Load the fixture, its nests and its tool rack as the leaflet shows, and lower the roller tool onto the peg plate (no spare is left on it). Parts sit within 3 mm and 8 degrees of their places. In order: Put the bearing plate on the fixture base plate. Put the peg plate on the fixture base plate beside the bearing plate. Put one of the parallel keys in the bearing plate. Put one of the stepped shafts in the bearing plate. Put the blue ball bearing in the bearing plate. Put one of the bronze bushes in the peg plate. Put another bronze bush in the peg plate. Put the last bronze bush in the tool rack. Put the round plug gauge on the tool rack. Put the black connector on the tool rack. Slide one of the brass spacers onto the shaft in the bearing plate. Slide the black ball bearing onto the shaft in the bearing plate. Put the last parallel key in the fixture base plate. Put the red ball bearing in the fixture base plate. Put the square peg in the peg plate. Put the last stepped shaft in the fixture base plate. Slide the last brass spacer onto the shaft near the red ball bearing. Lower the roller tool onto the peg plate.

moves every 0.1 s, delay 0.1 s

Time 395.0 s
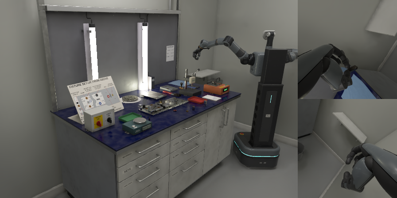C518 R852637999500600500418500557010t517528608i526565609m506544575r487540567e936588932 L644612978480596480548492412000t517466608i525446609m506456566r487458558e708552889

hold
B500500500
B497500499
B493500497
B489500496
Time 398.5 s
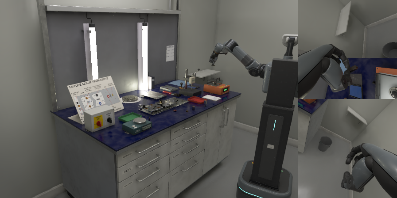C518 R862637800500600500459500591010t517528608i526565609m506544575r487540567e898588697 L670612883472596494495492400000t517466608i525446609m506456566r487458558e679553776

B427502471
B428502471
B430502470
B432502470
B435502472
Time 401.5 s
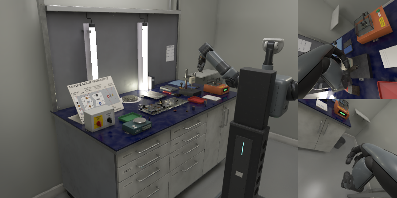C518 R789637688500600500476500597010t517528608i526565609m506544575r487540567e803589574 L614612804472596498478492403000t517466608i525446609m506456566r487458558e606552698

Li500504498 B457497579
L499499498 B457496580
B458497577
B460497573
B463497565
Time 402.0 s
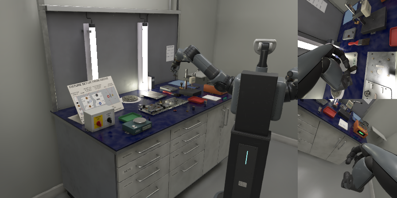C518 R750637698501600500450500586010t517528608i526565609m506544575r487540567e796589593 L550612760474596491505492400000t517466608i525446609m506456566r487458559e573552656

B468498557
L502499501 B474498544
R502501501 B481499531
L503500503 B489499518
R503501501
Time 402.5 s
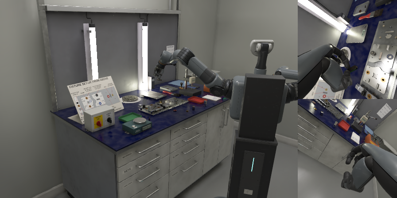C518 R726637698501600500435500576010t517528608i526565609m506544575r487540567e789589604 L517612723476596487523492403000t517466608i525446609m506456566r487458559e557552622

L503500504
hold
L501500500
hold
hold
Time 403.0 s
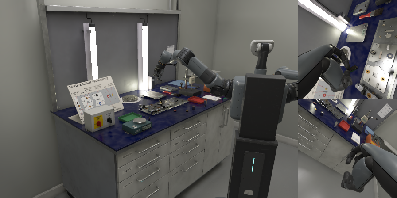C518 R726637698500600500435500576010t517528608i526565609m506544575r487540567e788589604 L518612724475596486523492403000t517466608i525446609m506456566r487458559e556553621

hold
hold
L505503506500503500500
L510506511501506499500
L515511516502508498500
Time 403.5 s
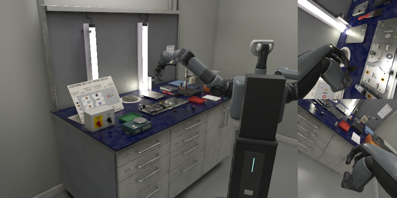C518 R726637698500600500435500576010t517528608i526565609m506544575r487540567e788589604 L519613725475596487520492402000t517466608i525446609m506456566r487458559e556553621

L518516520502510498500
L523523525502513498500
L525527529503515497500
L526531530503515497500
L527533530503515497500t501495498i500505497
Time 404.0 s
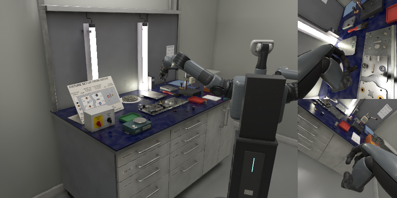C518 R726637698500600500435500576010t517528608i526565609m506544575r487540567e788589604 L530624738477597496498495400000t517466608i525446609m506456566r487458559e551560628

L527534530503515497500t501494498m500499499r500500499
L527534530503515497500t501494497i500506496
L527535530502515497500t501493497i500507496m500499498r500499498
L526535530502515496500t501492496
L524536529502515496500i499508495
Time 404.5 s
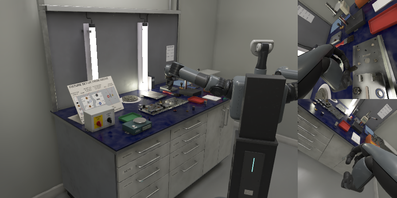C518 R726637698500600500435500576010t517528608i526565609m506544575r487540567e788589604 L545643755483598504470499405000t517466608i525446609m506455564r486457557e547577642

L523537528502514497500
L523538527502513497500
L522537526502513497500
L518532521501510498500
L513525514501507499500
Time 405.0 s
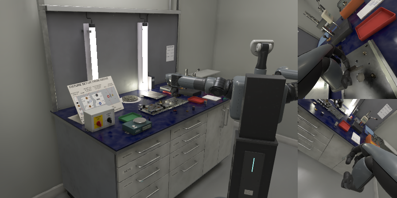C518 R726637698500600500435500576010t517528608i526565609m506544575r487540567e788589604 L557664770491599510447503415000t517466608i525446609m506455564r486457557e551599658

L507513507501504499500
L502504502
Lt501493497i499507496
Lt501495498i500505497
L500501500t501496498i500504498m500501501r500501501
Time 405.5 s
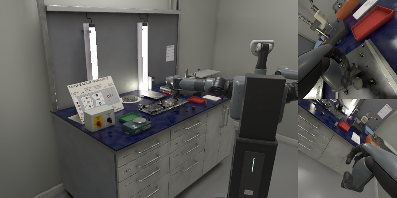C518 R726637698500600500435500576010t517528608i526565609m506544575r487540567e788589604 L560669773492599510443504418000t517466608i525446609m506455564r486457557e555606663

L497505501499498502500
L495510502497497504500m500501502
L498510502r500500501
L500509501498499502500
L500506501
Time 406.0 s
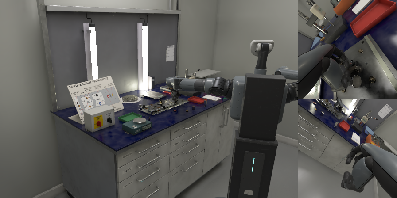C518 R726637698500600500435500576010t517528608i526565609m506544575r487540567e788589604 L558673774489599507445500416000t517466608i525446609m506456565r487458558e557607665

L501503500
L501502500
L501502501
L501502501501500499500
L500501501502500498500
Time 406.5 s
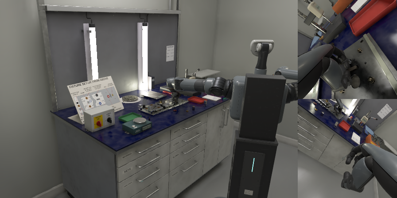C518 R726637698500600500435500576010t517528608i526565609m506544575r487540567e788589604 L559675774488599506445499416000t517466608i525446610m506456566r487458558e558608666

L499500499503500498500
L499500499503500498500
hold
L501501500500500499500
L500501500
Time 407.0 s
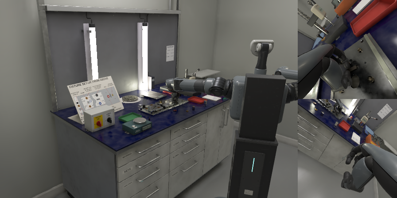C518 R726637698500600500435500576010t517528608i526565609m506544575r487540567e788589604 L558675774491599510445504416000t517466608i525446609m506456566r487458558e557609664

hold
hold
hold
Lt501498499i500502499
Lt499500500i500501500
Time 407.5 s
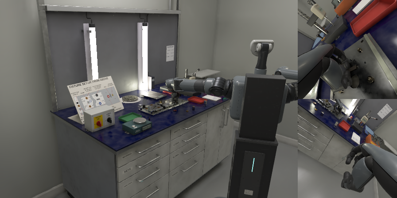C518 R726637698500600500435500576010t517528608i526565609m506544575r487540567e788589604 L558675774491599510445504416000t517466608i525446609m506456566r487458558e557609664

Lt500501500i500499500
Lt500502500i500498500
Lt500503500i500497500
Lt501507500i501491500m500500504r500501503
Lt500511501i501486500m500500506r500501505
